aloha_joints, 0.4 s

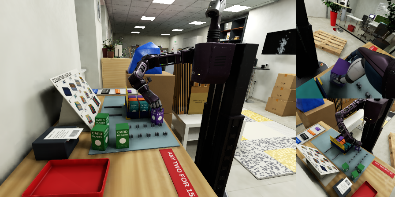R joints 81 15 -103 82 128 -67 -53, 370 63 97, -37 -17 -91, -41 91 0, 30, tips 13 9 104, 12 68 106, 5 36 56, -8 34 51, -17 33 46. Torso joints 754. Base. Camera 583 772 386, -21 -93 -30, -98 21 4
[1.411, 0.258, -1.792, 1.434, 2.242, -1.175, -0.921, 0.38, 0.013, 0.009, 0.104, 0.012, 0.068, 0.106, 0.005, 0.036, 0.056, -0.008, 0.034, 0.051, -0.017, 0.033, 0.046, 0.754, 0.000, 0.000, 0.000]

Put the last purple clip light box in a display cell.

[1.511, 0.279, -1.773, 1.500, 2.304, -1.201, -0.862, 0.19, 0.014, 0.026, 0.103, 0.014, 0.053, 0.104, 0.005, 0.037, 0.055, -0.008, 0.034, 0.048, -0.017, 0.033, 0.044, 0.753, 0.000, 0.000, 0.000]
